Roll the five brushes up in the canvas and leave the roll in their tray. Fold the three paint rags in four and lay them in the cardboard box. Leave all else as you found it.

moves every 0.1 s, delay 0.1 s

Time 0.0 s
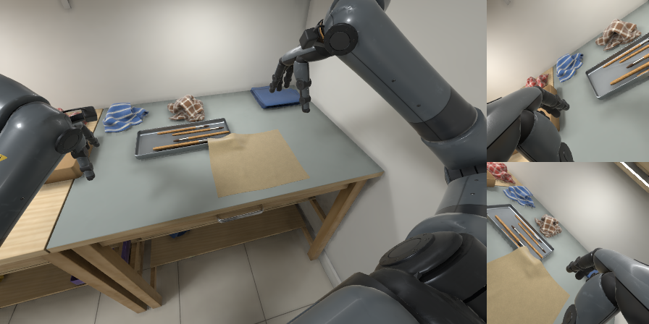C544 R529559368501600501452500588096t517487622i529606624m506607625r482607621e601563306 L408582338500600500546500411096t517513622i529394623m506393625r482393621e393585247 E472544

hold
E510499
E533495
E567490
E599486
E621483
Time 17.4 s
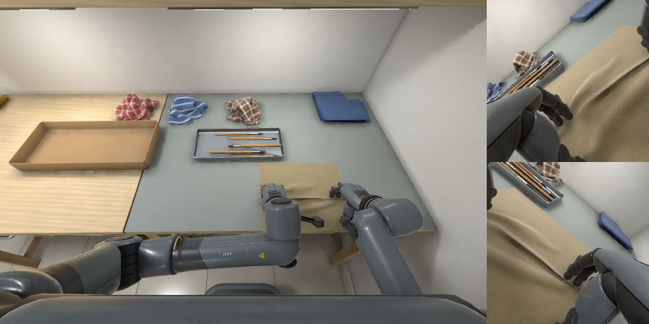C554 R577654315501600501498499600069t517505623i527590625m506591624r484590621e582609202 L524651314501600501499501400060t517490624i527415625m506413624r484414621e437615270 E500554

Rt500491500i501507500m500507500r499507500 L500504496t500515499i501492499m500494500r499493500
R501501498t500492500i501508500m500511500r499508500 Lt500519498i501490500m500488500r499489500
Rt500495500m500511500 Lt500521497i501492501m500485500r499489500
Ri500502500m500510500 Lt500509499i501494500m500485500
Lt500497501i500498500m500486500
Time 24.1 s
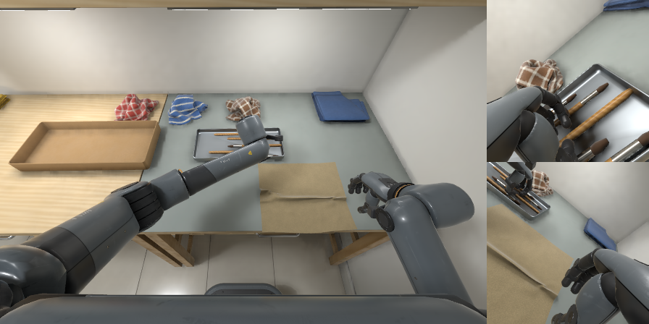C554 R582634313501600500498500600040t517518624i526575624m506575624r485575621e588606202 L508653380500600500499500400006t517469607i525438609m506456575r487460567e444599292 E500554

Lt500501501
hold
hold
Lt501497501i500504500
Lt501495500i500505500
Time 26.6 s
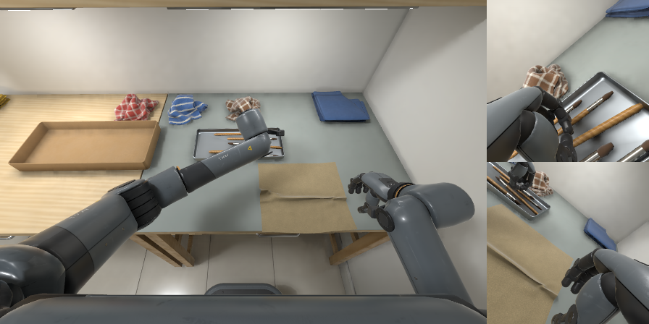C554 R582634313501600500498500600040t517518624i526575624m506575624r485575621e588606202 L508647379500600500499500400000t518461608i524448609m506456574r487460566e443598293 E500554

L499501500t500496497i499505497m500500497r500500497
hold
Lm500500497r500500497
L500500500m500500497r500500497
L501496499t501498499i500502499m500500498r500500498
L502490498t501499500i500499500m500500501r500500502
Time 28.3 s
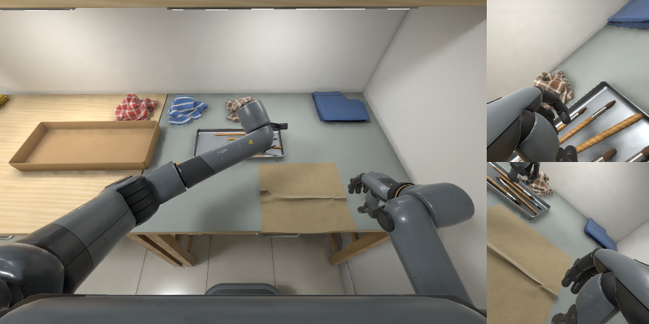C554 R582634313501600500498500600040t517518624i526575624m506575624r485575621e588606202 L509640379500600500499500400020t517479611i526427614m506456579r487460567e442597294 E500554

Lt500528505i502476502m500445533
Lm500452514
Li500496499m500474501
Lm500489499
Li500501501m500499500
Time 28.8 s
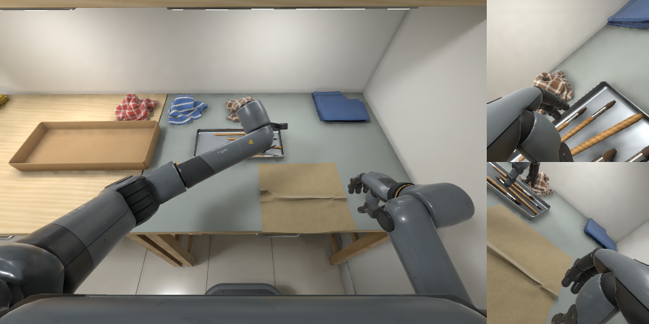C554 R582634313501600500498500600040t517518624i526575624m506575624r485575621e588606202 L509640379500600500499500400096t517512622i529395623m506397625r487460567e442597294 E500554

L500501500500501500500t500496501i499506501m500505500
Li499507501
L500502500500502500500t500491501i499510500m500509500
L501503500500503500500t500492501i499506499m500505500
L500504500t500488500i500505498m500509500
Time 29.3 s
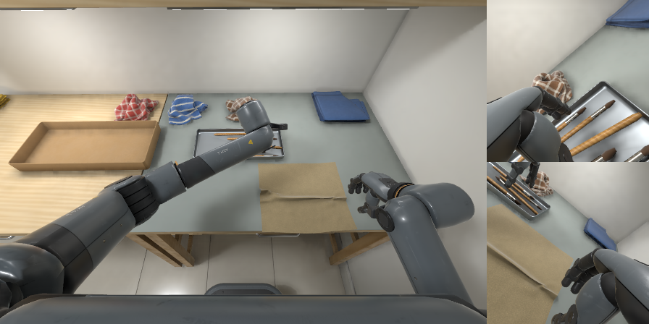C554 R582634313501600500498500600040t517518624i526575624m506575624r485575621e588606202 L509640379500600500498500400089t517507623i528404627m506400625r487460567e442597294 E500554

L500503500500502500500t500488500i499507499m500512500
L500503500500503500500t500489500i499510500m500512500
L500503500t500488500i499512500m500512500
L500503500500502500500t500489500i499512500m500512500
L500502500500502500500t500490500i499511500m500512500
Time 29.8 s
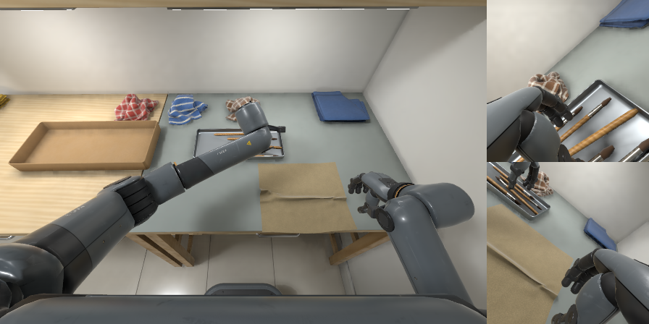C554 R582634313501600500498500600040t517518624i526575624m506575624r485575621e588606202 L509642379500600500493500400056t517490624i527418625m506417625r487460567e441597294 E500554

L500502500500502500500t500491500i499512500m500512500
L500503500500503500500t500491500i499506500m500511500
L500505500t500490500i499506500m500505500
L500508500t500500499i500503500
L501510500t500497499i499506499m500503499r500500499
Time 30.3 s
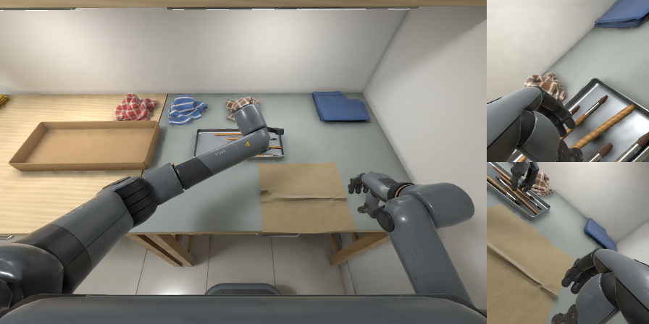C554 R582634313501600500498500600040t517518624i526575624m506575624r485575621e588606202 L510644379500600500489500401025t517475624i525433625m506434625r487460567e441597294 E500554

L501510500t500498500i500502500m500502500r500501500
L500510499t500498500i500501500m500501500r500500499
L500510499t500495499i500502499m500502499r500500498
L500508500t500501500i500500499m500501500r500499500
Lt500497500i500501500m500502500
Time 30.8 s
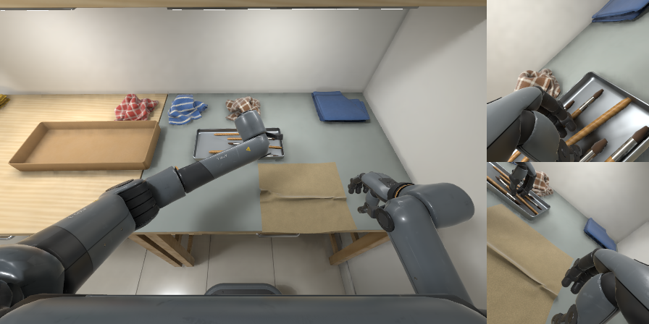C554 R582634313501600500498500600040t517518624i526575624m506575624r485575621e588606202 L510649379500600500489500401018t517471623i525437624m506436624r487460566e442598293 E500554

Lt501494499i500502500m500503499r500500498
Lt501491498i500504499m500504498r500500497
Lt500502501i500498501m500498501r500501501
Li500496501
hold
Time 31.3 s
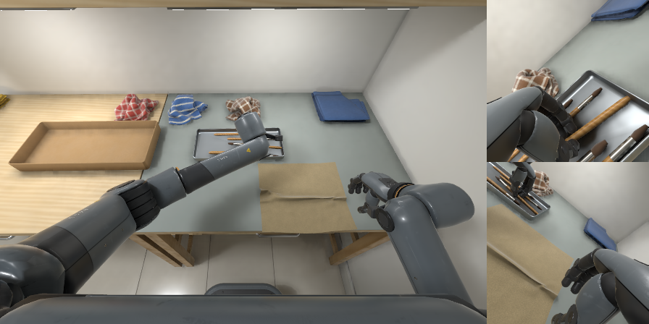C554 R582634313501600500498500600040t517518624i526575624m506575624r485575621e588606202 L510650379500600500489500401009t518465622i525440624m506439623r487460564e442598293 E500554

Lm500499500
Lt500497500i500504500m500503500
Lt500494500i499505500m500506500
Li499506500
Lt500495500i499506500m500506500
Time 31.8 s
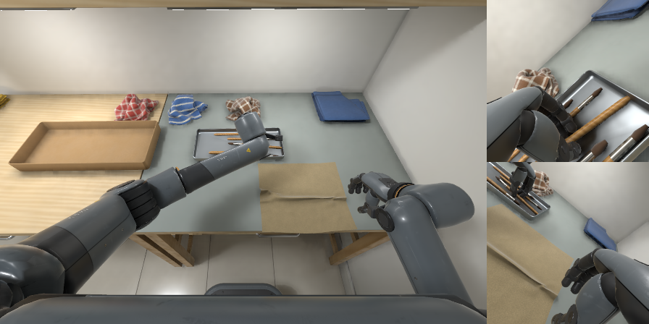C554 R582634313501600500498500600040t517518624i526575624m506575624r485575621e588606202 L510650379500600500489500401012t517468624i525439625m506439625r487460567e442598293 E500554

Lt500499500i499506500m500501500
Lt500497499i500502499m500502499
Lt500493497i500502498m500503498r500499499
Lt501490497i500503498m500504498r500500497
hold
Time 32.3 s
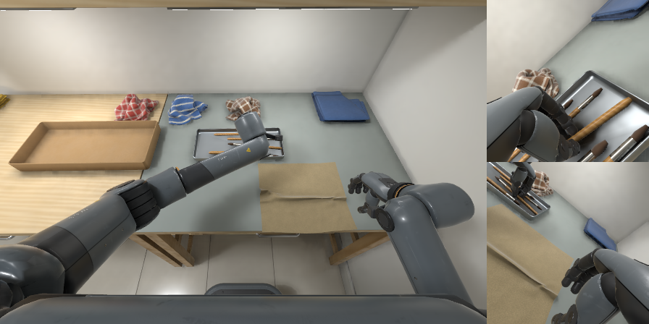C554 R582634313501600500498500600040t517518624i526575624m506575624r485575621e588606202 L510650379500600500489500401006t517465624i524443625m506443625r487460566e442598293 E500554

Lt501494499m500503499r500500497
Lr500500497
Lr500500497
hold
Lt501494498r500499498
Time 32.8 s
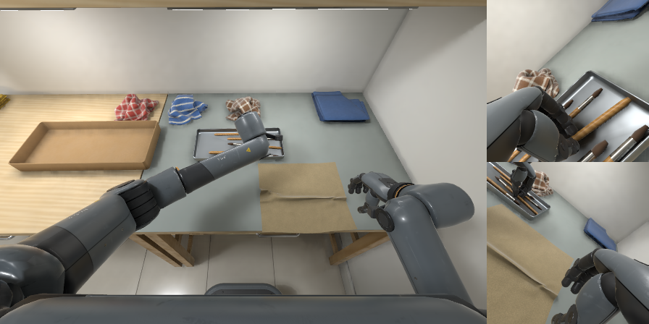C554 R582634313501600500498500600040t517518624i526575624m506575624r485575621e588606202 L510650379500600500489500401004t517464624i524443624m506443625r487460561e442598293 E500554

L499497500
L499493500
L499491500m500503499r500499499
L500490500
L500490500t500497499i500502499r500499499
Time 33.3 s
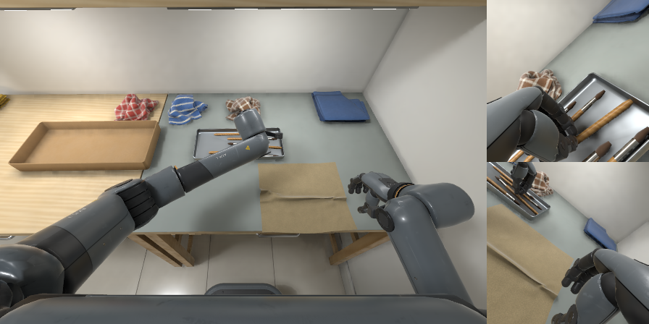C554 R582634313501600500498500600040t517518624i526575624m506575624r485575621e588606202 L509647379500600500489500401000t517459622i524446624m506446624r487458559e441598293 E500554

L500490500t499501502i500502501m500503501r500501508
L499491500t499501502r500502508
L499491501t500499502i500503501
Lt500497499i500502499e497496503
L500498500t501493498i500504499m500503499r500500498
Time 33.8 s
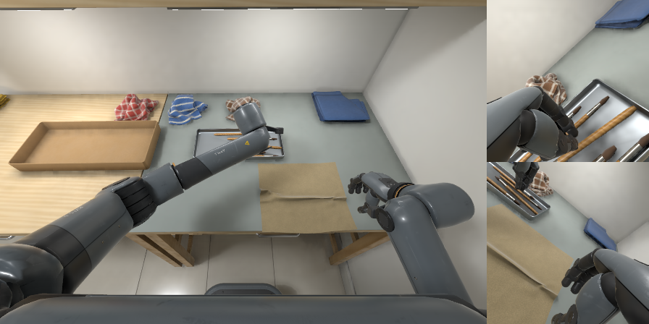C554 R582634313501600500498500600040t517518624i526575624m506575624r485575621e588606202 L509642379500600500489500401000t517460624i524447625m506449625r487460566e441597294 E500554

Lt501494498m500502499
Lt501492497i500505498m500503498r500500497
Lt501494498i500505498m500502499r500500497
L500500500
L500502501t501498499i500501499m500499499r500499500
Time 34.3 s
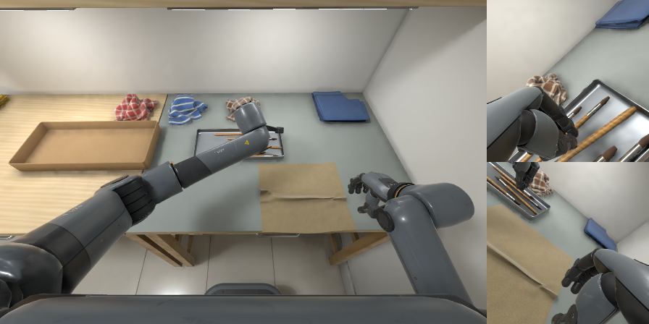C554 R582634313501600500498500600040t517518624i526575624m506575624r485575621e588606202 L509642379500600500489500401000t517458623i524448625m506449624r487460563e440596294 E500554

L500504501t500501500i500499500m500497500r500500503
L500506501t500509500i501490501m500490500r500500504
L500507501t500512500i501488501m500487501
L500508501i501491499r500500502
L500509500t500506500i500496499
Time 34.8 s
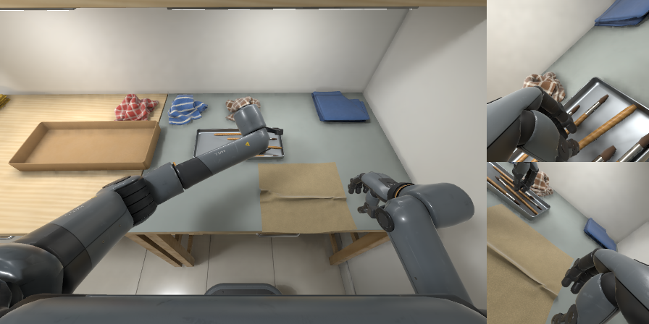C554 R582634313501600500498500600040t517518624i526575624m506575624r485575621e588606202 L509645380500600500489500401013t517467623i525438625m506438624r487460566e441597294 E500554

L500510500
L500510500
L500510500
L500509500
L500505500
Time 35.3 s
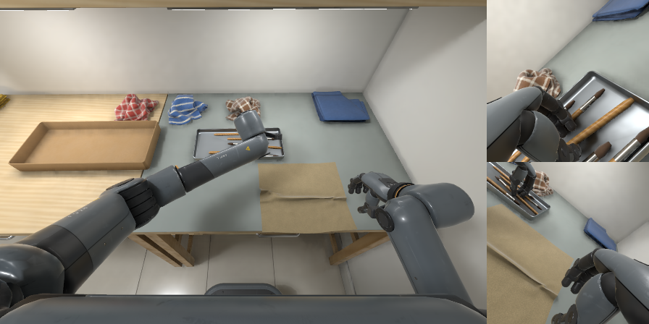C554 R582634313501600500498500600040t517518624i526575624m506575624r485575621e588606202 L509650380500600500489500401019t517471623i525436624m506435625r487460567e442598293 E500554

hold
hold
L499504500
L499505500
hold
hold
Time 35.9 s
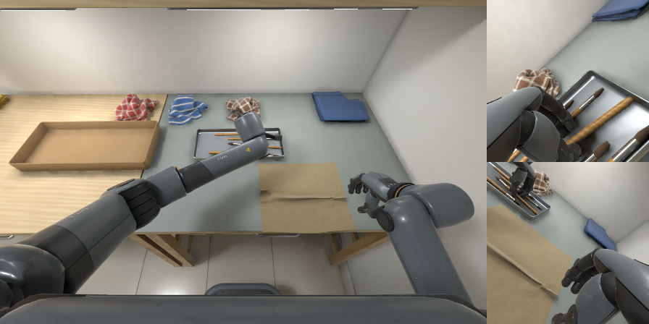C554 R582634313501600500498500600040t517518624i526575624m506575624r485575621e588606202 L510651380500600501489501401018t517471623i525436624m506436624r487460567e442598294 E500554

Lm500498500
Lm500498501
Lt500498500i500502500m500501500
Lt500496500i500504500m500504500
Li500504500m500504500
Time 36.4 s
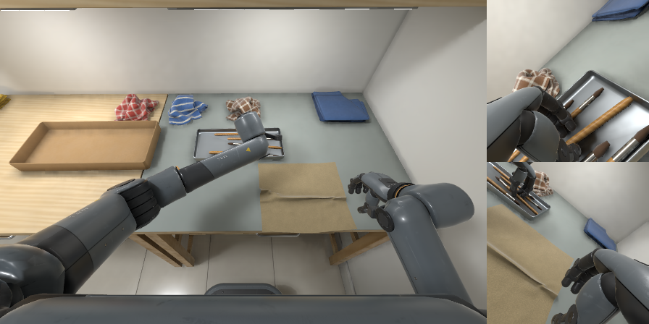C554 R582634313501600500498500600040t517518624i526575624m506575624r485575621e588606202 L510651380500600501489501401018t517471623i525436624m506436624r487460567e443598294 E500554

Lt500496500i500504500m500504500
Lt501495500i500504500m500504500
Lt501495500i500505500m500504500
Lt501494500i500505500m500504500
Lt501493499i500505500m500504500
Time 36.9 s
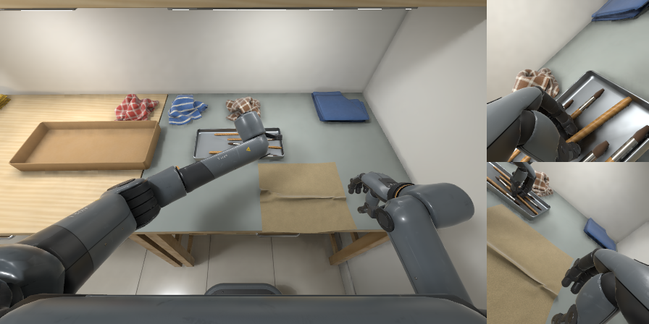C554 R582634313501600500498500600040t517518624i526575624m506575624r485575621e588606203 L510650380500600500489500401010t516469624i524443625m506443624r487460567e443598294 E500554

Lt501497499i500501500m500502500
L498506501t501493498i500502499r500500499
Lt501489497i500503498m500502498r500500497
Lt502488497
Lr500500497
